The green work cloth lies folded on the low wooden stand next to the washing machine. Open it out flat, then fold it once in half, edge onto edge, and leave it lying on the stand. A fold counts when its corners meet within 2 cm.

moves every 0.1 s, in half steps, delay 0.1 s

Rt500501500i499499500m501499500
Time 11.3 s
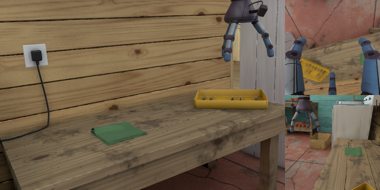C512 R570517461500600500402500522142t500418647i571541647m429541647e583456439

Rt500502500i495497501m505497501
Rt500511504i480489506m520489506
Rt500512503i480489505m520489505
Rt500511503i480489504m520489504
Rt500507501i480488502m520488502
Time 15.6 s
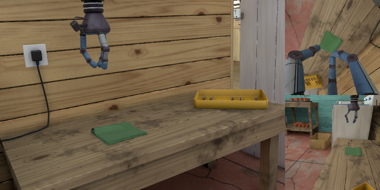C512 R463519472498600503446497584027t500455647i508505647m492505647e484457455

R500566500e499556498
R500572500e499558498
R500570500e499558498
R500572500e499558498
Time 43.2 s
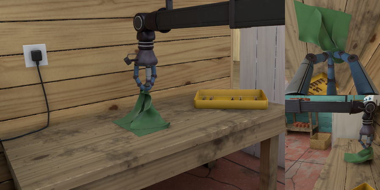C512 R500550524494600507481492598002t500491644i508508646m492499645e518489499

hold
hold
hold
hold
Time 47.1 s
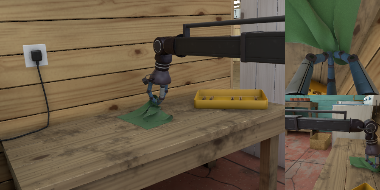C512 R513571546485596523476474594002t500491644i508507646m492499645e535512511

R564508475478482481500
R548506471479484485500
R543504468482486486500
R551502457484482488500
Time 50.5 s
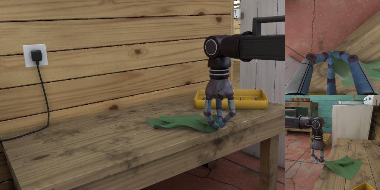C512 R557573469499600500425499566002t500491644i507508646m492499645e571512448

R513500465
hold
hold
hold
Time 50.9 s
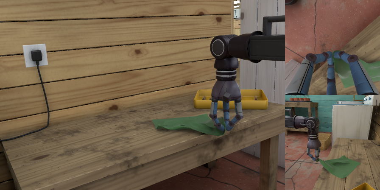C512 R560573462499600500429499570002t500491644i507508646m492499645e574512441

Rm511497494
Rt500501499i495493495m505501497
Rt500487502i510502500m490509501
Rt500479502i521508501m479516502
Rt500477502i523510501m478517502
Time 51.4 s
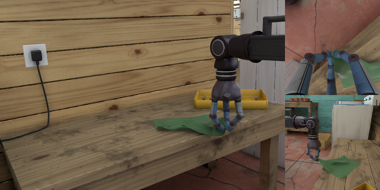C512 R560573462499600500429499570010t500485645i511508645m489502645e574512441

Ri517509500m483513501
Rt500494500i507504500m493506500
Rm499502500
hold
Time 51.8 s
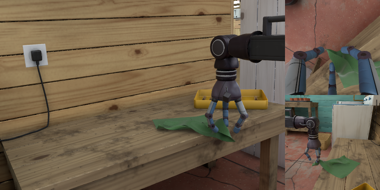C512 R560573462499600500429499570053t500466647i530517646m470517646e574512441

hold
hold
R502496499
R502486499e499486498
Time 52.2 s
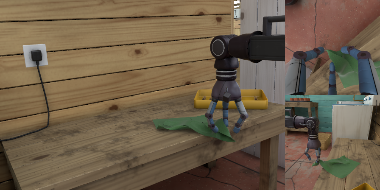C512 R560573462499600500429499570052t500466647i530517647m471517646e574512441

R500474500e499474498
R500468500e500470500
hold
R500488500
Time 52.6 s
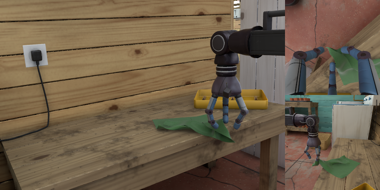C512 R560569462499600500429499570052t500466647i530517647m471517646e574509441

hold
hold
hold
hold
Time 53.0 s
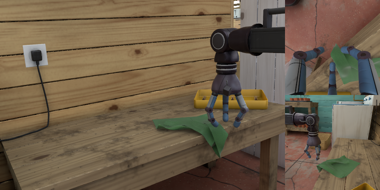C512 R560569462499600500429499570052t500466647i530517647m471517646e574507441

hold
hold
hold
hold
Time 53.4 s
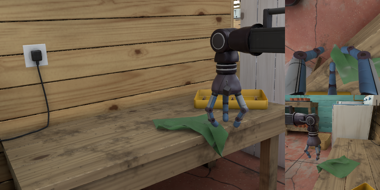C512 R560569462499600500429499570052t500466647i530517647m471517646e574507441

hold
hold
hold
hold
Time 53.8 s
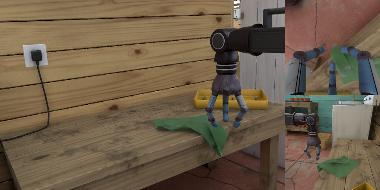C512 R560569462499600500429499570052t500466647i530517647m471517646e574507441

hold
hold
R468500535499504498500
R436500571497506495500
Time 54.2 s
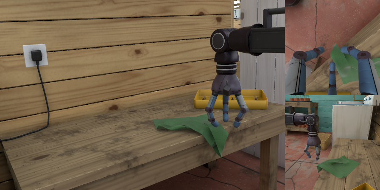C512 R560569462499600500429499570052t500466647i530517647m471517646e574507441

R409500601494508493500
R401500609492508494500
R399498610492508494500
R399498610494508493500
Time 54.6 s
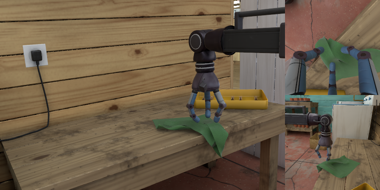C512 R546569477503600497432504573052t500466647i530517647m471517646e561507456

R399498610494510493500
R399498610494510493500
R399498610494510493500
R406498604494508493500
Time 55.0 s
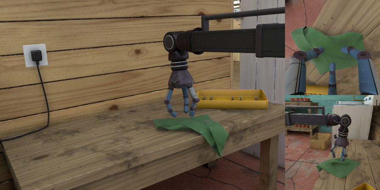C512 R530568496506600492436510576052t500466647i530517647m471517646e543507477

R431498574
hold
hold
hold
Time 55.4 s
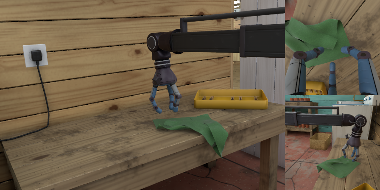C512 R519568507509599490439513578052t500466647i530517647m471517646e529507493

hold
R500504500
R500518500e500518500
R500536500e500536500
R500552500e500550500
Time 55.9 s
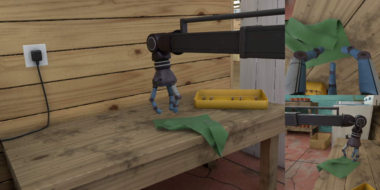C512 R519569507509599490439513578052t500466647i530517647m471517646e529508493

R500556500e501556502
R500546500e501548502
R500528500e501528502
hold
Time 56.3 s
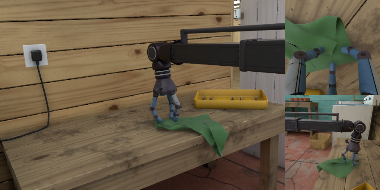C512 R519578507509599490439513578052t500466647i530517647m471517646e529516493

hold
Ri500500501
hold
hold
Rm500501501
hold
Ri499501501
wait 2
R519502476499502498500
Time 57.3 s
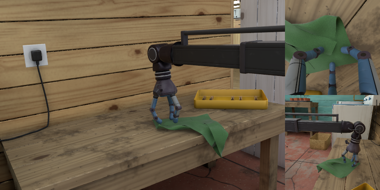C512 R519578507508599490438512578052t500466647i530517646m471517647e529518493

R534502449499506498500
R549502427498508499500
R553502420498508499500i501499502
R554502417498506499500i502499502
